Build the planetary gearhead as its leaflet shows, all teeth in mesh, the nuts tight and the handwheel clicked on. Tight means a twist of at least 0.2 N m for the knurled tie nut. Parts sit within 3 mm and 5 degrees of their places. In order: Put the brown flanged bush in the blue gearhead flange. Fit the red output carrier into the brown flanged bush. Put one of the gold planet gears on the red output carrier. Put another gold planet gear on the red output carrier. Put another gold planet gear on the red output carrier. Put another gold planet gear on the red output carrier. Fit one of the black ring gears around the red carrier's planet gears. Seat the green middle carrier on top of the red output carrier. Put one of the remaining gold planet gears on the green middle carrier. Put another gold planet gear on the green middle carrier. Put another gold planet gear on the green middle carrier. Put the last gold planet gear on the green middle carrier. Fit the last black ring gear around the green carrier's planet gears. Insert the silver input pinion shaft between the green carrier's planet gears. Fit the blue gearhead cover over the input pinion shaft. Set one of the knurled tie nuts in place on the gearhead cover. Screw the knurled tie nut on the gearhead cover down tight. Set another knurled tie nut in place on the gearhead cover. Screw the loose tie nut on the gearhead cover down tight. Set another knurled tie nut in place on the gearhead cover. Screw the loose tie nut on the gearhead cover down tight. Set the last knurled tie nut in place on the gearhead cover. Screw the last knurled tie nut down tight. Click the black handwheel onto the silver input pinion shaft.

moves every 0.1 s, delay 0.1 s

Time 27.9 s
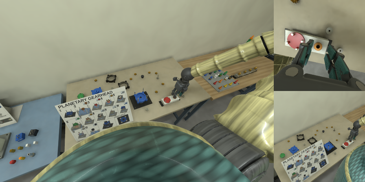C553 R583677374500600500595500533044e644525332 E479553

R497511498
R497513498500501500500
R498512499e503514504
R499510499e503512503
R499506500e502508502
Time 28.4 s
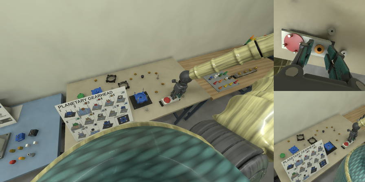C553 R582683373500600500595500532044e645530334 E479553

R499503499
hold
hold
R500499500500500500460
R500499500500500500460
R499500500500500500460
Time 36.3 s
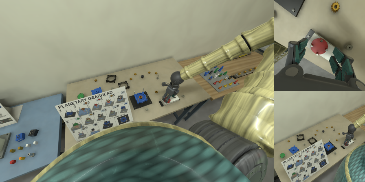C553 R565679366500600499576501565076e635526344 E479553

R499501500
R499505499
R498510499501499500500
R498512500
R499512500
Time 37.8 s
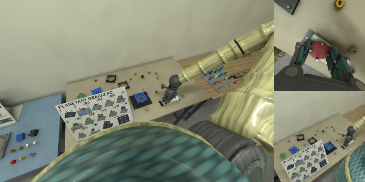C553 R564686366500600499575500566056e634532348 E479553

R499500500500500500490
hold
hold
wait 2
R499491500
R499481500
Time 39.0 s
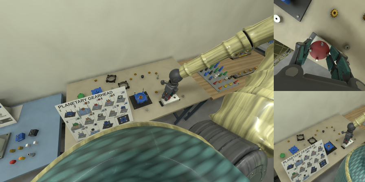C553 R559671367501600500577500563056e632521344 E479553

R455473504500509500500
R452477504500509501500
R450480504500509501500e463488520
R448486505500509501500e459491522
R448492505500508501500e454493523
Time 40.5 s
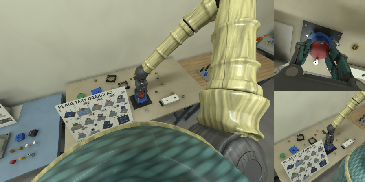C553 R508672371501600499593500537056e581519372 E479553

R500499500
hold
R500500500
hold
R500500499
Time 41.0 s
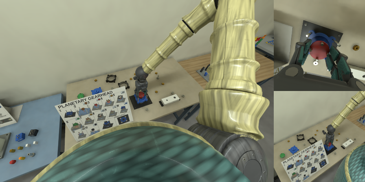C553 R508672372501600500593500537056e581519372 E479553

R500502499501501500500
R500504499
R500504499
R499504500
R499505500
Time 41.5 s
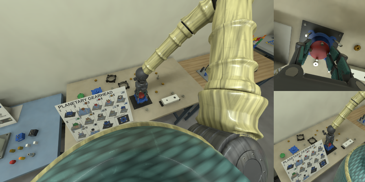C553 R508674371500600500593499536056e580520373 E479553

R500505500
R500504499
R500504499
R500505499
R499505500
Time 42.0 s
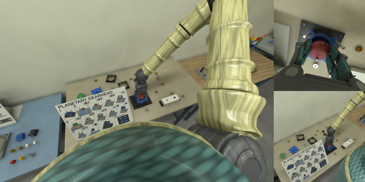C553 R508677372500600501593499536056e578522374 E479553

R499505500
R500504499
R500504499
R500503500e502505502
R500501500
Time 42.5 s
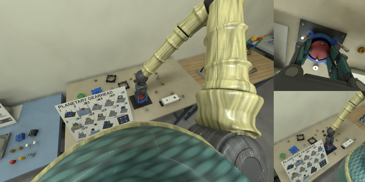C553 R508680371501600500593499536056e577524375 E479553

hold
hold
R500501499500500500510
hold
hold
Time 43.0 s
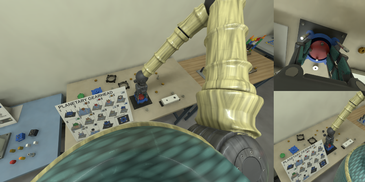C553 R508680371500600500593500536065e578525376 E479553

hold
R499494500
R499486500
R500476500
R500466499e514477485
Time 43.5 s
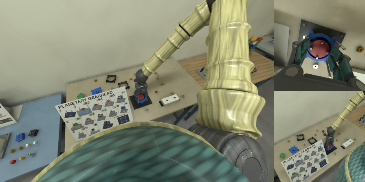C553 R508677371500600500593500536067e579523374 E479553

R503465501e519478483
R509472504500499500500e522483484
R521483509500498500475e528491485
R534492516500496499500e538499485
R539497518500496499500e540504485
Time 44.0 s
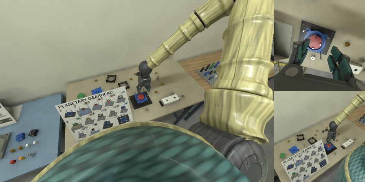C553 R515662374500600501592500538057e590513366 E479553

R535499516500497500500
R528505513500497500500
R523514511500497499500
R525524512500496499500e513517502
R531532514500495499500e516524503
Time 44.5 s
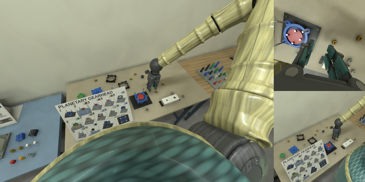C553 R532666382500600500590500544042e607516360 E479553

R533535514500496500500
R528531512500496500500
R521523510500496500500
R513515507
R508508503e503508501
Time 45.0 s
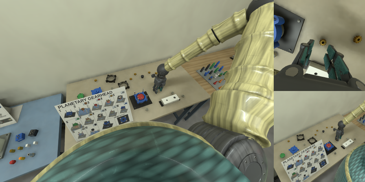C553 R546682389500600499586501551042e613528362 E479553

R503503501e502504500
Re501501500
hold
hold
hold
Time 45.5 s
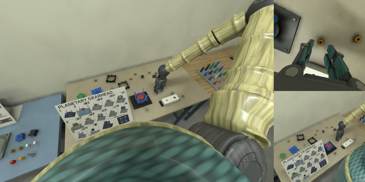C553 R548684390500600499586501551042e614530362 E479553

hold
R500499499
hold
hold
hold
R499503500500502500500
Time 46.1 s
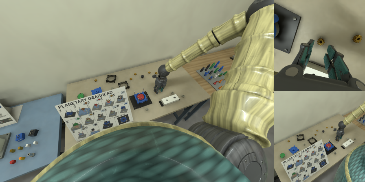C553 R548684389500600499586501551042e615530362 E479553

R498508500500504499500
R498511499500506499500
R498512499500506500500
R499511499500505500500
R500510499500503500500e499508504
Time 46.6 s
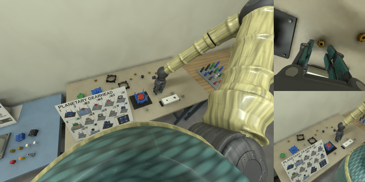C553 R547689389500600499590500543042e611532365 E479553

R500508500
R500506500
hold
hold
hold
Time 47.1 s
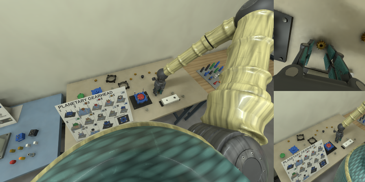C553 R547692389500600499591500542042e610535366 E479553

R499499500500501500460
R499500500500501500460
R499500500500500500460
hold
hold
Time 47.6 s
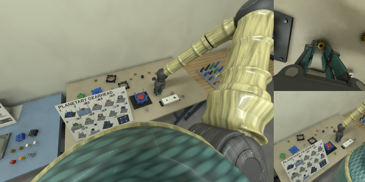C553 R547692389500600499591500541026e610535366 E479553

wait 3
R500491499
R498480498
R490470492e506480489
R481462485500501500500e502477489
R475460481500502500500e496474490
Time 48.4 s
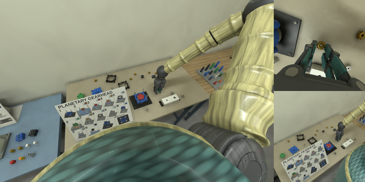C553 R544682387500600500591500541026e612529363 E479553

R472461479500502499500e492474492
R472464479499502499500
R474468481499502500500
R478478483
R480488484e489492502
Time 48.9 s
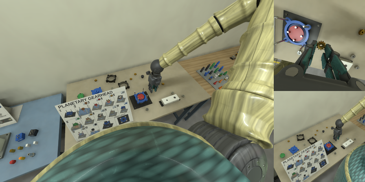C553 R530663377500600500593500538026e608515359 E479553

R474495480500501500500e480496509
R466500474500502500500e468496514
R465504474
R470509477499501501500
R482517486
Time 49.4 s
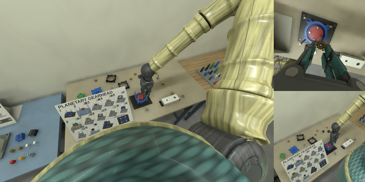C553 R515662365501600500593499536026e594512364 E479553

R493525494e485518516
R499523499e492518512
R500517500e495514508
R499508500e498507504
Re499502501
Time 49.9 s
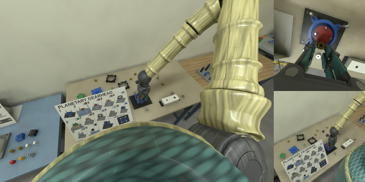C553 R511673362500600499594500535026e584519371 E479553

R500499499
hold
hold
hold
R499501500
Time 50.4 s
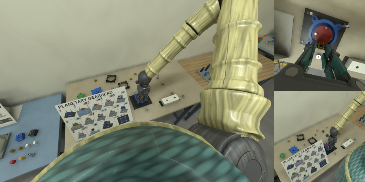C553 R511673362500600499594500535026e584519371 E479553

R499503501
R500505501
R500505500
R500505499
R500505499501500499500
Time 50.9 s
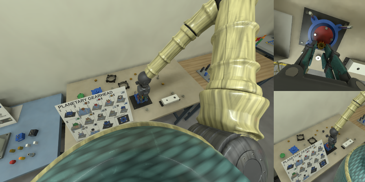C553 R511675362500600499593500536026e583521372 E479553

R500505500
R499505500500499500500
R500504499
hold
R500500500
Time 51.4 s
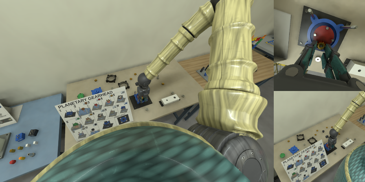C553 R511677362500600500593500536026e582523374 E479553

hold
hold
hold
hold
hold
R500500500500500500510
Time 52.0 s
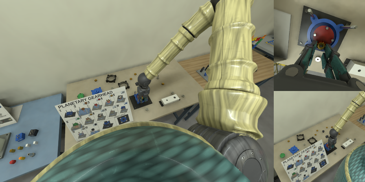C553 R511677362500600500593500536026e582523374 E479553

R500500500500500500507
hold
hold
R500497499
R500489499
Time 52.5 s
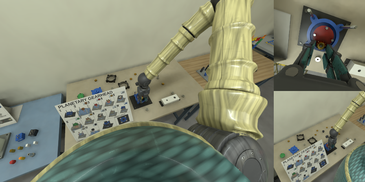C553 R512677362500600500593500536033e582523374 E479553

R500480500
R499472500
R497470504e510479486
R493475515e507486490
R489485527500499500509e500494497
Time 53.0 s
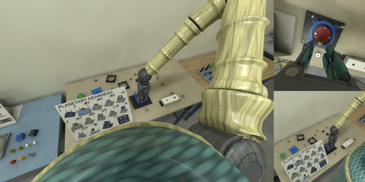C553 R511666363500600500593500536033e586514368 E479553

R485493540500497500500e495502503
R482498547500496500500e492509507
R481499548500497500500e490512509
R482501546500497500500e489515511
R483507543501497500500e487517512
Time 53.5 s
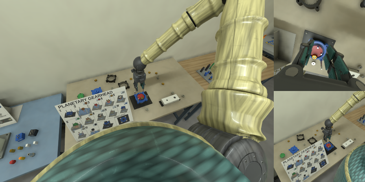C553 R503662384500600499591500541042e583515370 E479553

R484513542501497500500e484521514
R483518543501496500500e483524515
R483520545501496500500e481528516
R483521545501497501500
R482520545501497501500
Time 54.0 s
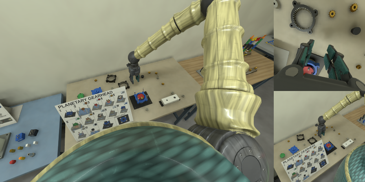C553 R494669408501600499588500547042e575528378 E479553

R482521545501496500500e478530513
R483520544501496500500e479532512
R485519540501497500500e481530510
R487515533
R491510523502499501500
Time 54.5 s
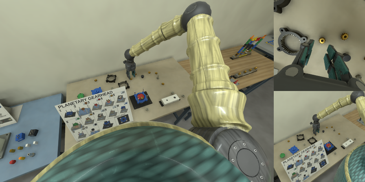C553 R485680432501600498585500552042e563545385 E479553

R495506513
R498502505501499500500
hold
hold
R500507498
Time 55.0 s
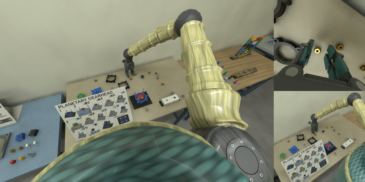C553 R482684439500600499584500554042e559550386 E479553

R500514496
R500517497
R501516499501499500500e498511502
R501512499e501509501
R500508498
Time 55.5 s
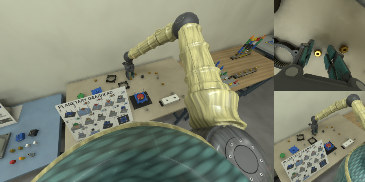C553 R482690438500600500584500554042e558554387 E479553

hold
R499501500
R499500500500500500460
R500500499500500500460
R500499499500500500460
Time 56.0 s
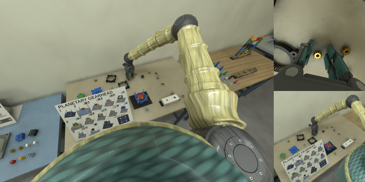C553 R482692438500600500584500554042e557555387 E479553

R500499500500500500472
hold
hold
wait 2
R500492499
R500483497
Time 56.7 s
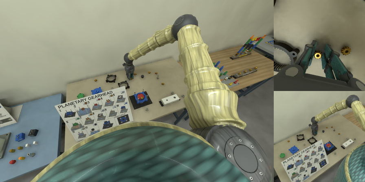C553 R482692438500600500584500554026e557555387 E479553

R504476487500502500500
R509474476500503500500e518472493
R513474466499504500500e522470491
R516475459499505500500e523467489
R517477456499506500500e522468488
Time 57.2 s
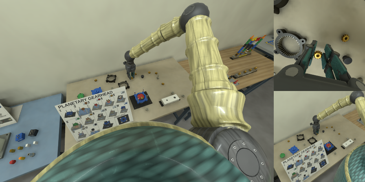C553 R486681429500600500586500551026e564543384 E479553

R517477454499506499500e521469487
R517477455499505499500
R517477456499505499500
R517478456498506500500e519472484
R516480457499505500500e520477484
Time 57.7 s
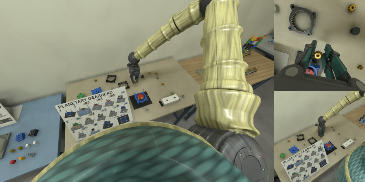C553 R495668404500600501591500542026e575524376 E479553

R515485461499504499500e515481487
R513491465499504499500e509485490
R510500471499504499500e505491494
R508508477499503500500
R506518487
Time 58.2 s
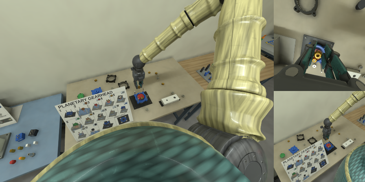C553 R503662385500600500594500534026e582514370 E479553

R502526495
R500524499e488514510
R499517499e493511507
R500508499e496505504
Re499501501
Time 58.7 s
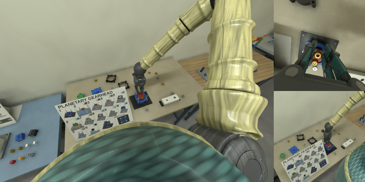C553 R505673381500600499595500532026e578519373 E479553

hold
hold
hold
hold
R500500499500499499500
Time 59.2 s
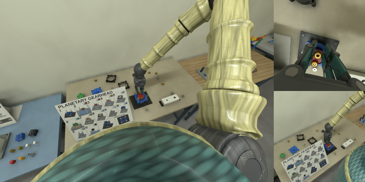C553 R505673381500600499595500532026e578520373 E479553

R499501499500497499500
R498502500500497500500
R499503500
R500504499
R500504499
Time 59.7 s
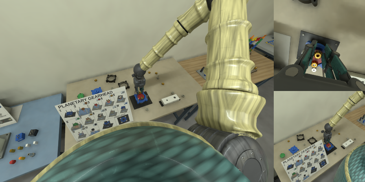C553 R505674381500600499593500536026e576520374 E479553

R500504500
R500504500
R500504499
R499504499
R499502499500499500500
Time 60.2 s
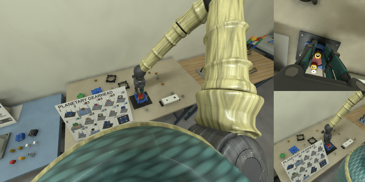C553 R505677381500600499593500536026e575522375 E479553

Re502501500
R500500500
R500500500
hold
R500500500500500500510
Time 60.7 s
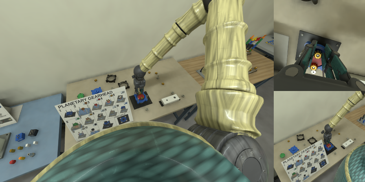C553 R504677381500600499593500536026e575522375 E479553

R500500499500500500507
hold
hold
R499498500
R499490500
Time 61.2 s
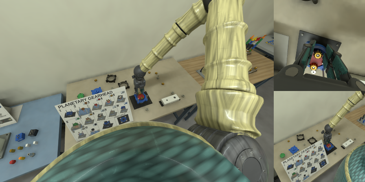C553 R505677381500600499593500536033e575522375 E479553

R500481500e508489493
R500473500e513485490
R502469501e517483487
R511473505500498499500e523488487
R521482511500496499509
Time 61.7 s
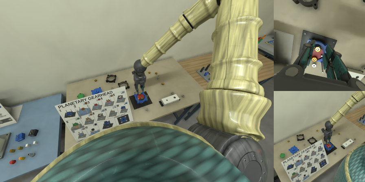C553 R505665381500600500593500537033e581516371 E479553

R533492519500494500500
R542500524500491500500e543509487
R546506525500490500500e544515488
R545511525500490500500e538517490
R544516525500490499500e533518492
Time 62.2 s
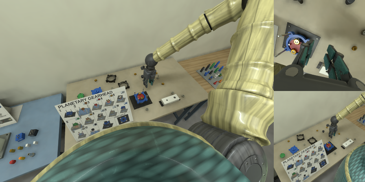C553 R526664393500600499586501550042e601518364 E479553

R543519525501490499500e529520493
R543520524501490499500e525520494
R543520523500490499500e524520494
R543521523500490499500e522521494
R541520523501490500500e520520494
